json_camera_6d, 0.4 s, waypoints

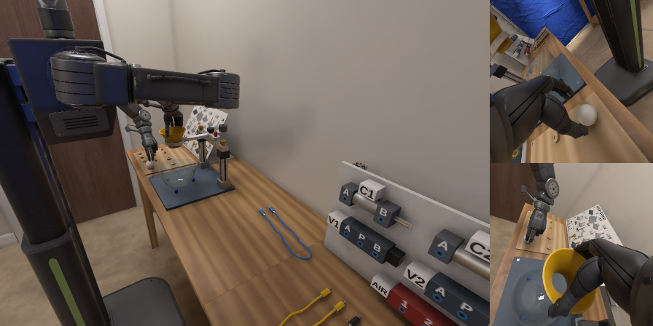R -306 -132 1006, -11 89 44, -4 -45 89, 81, tips 13 -19 99, 18 95 101, 3 94 103, -11 93 100, -23 85 87. L -486 -33 1236, -1 90 44, -54 -38 75, 61, tips 12 -3 105, 20 -76 105, 5 -75 105, -8 -34 55, -18 -33 49. Base. Camera 590, 2 -90 -44
{"right": {"position": [-0.306, -0.132, 1.006], "rotation": [-0.993, -0.079, -0.085, -0.041, -0.450, 0.892], "gripper": 0.081, "thumb": [0.013, -0.019, 0.099], "index": [0.018, 0.095, 0.101], "middle": [0.003, 0.094, 0.103], "ring": [-0.011, 0.093, 0.100], "little": [-0.023, 0.085, 0.087]}, "left": {"position": [-0.486, -0.033, 1.236], "rotation": [-0.843, 0.224, -0.489, -0.538, -0.376, 0.755], "gripper": 0.061, "thumb": [0.012, -0.003, 0.105], "index": [0.020, -0.076, 0.105], "middle": [0.005, -0.075, 0.105], "ring": [-0.008, -0.034, 0.055], "little": [-0.018, -0.033, 0.049]}, "base": [0.000, 0.000, 0.000]}

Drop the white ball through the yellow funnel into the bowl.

{"right": {"position": [-0.307, -0.132, 1.007], "rotation": [-0.993, -0.079, -0.085, -0.040, -0.450, 0.892], "gripper": 0.081, "thumb": [0.012, -0.016, 0.100], "index": [0.018, 0.091, 0.103], "middle": [0.003, 0.092, 0.104], "ring": [-0.010, 0.089, 0.101], "little": [-0.023, 0.087, 0.086]}, "left": {"position": [-0.490, 0.002, 1.254], "rotation": [-0.843, 0.224, -0.489, -0.538, -0.376, 0.755], "gripper": 0.060, "thumb": [0.013, -0.003, 0.105], "index": [0.020, -0.076, 0.105], "middle": [0.005, -0.076, 0.105], "ring": [-0.008, -0.034, 0.055], "little": [-0.018, -0.033, 0.049]}, "base": [0.000, 0.000, 0.000]}
